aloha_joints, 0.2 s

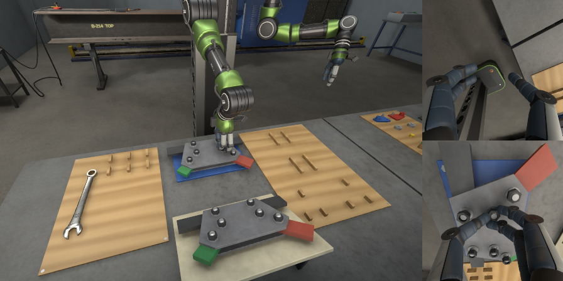R joints -6 36 30 1 -104 2, 567 -171 51, 4 -1 -100, 100 7 4, 0, tips 0 -13 143, 12 15 146, -12 -5 139. L joints 52 -6 108 40 -97 101, 349 452 164, -1 0 -100, 83 -56 0, 55, tips 0 37 146, 12 -35 146, -12 -36 146. Torso joints 843. Base. Camera 1085 -386 537, -73 24 -63, 29 96 4
[0.912, -0.100, 1.886, 0.701, -1.701, 1.756, 0.44, 0.000, 0.037, 0.146, 0.012, -0.035, 0.146, -0.012, -0.036, 0.146, -0.103, 0.634, 0.525, 0.010, -1.819, 0.033, 0.00, 0.000, -0.013, 0.143, 0.012, 0.015, 0.146, -0.012, -0.005, 0.139, 0.843, 0.000, 0.000, 0.000]

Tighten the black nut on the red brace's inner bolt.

[0.912, -0.099, 1.885, 0.701, -1.701, 1.756, 0.44, 0.000, 0.037, 0.146, 0.012, -0.035, 0.146, -0.012, -0.036, 0.146, -0.035, 0.576, 0.634, 0.361, -1.774, 0.571, 0.00, 0.000, 0.005, 0.135, 0.012, -0.005, 0.137, -0.012, -0.004, 0.139, 0.843, 0.000, 0.000, 0.000]
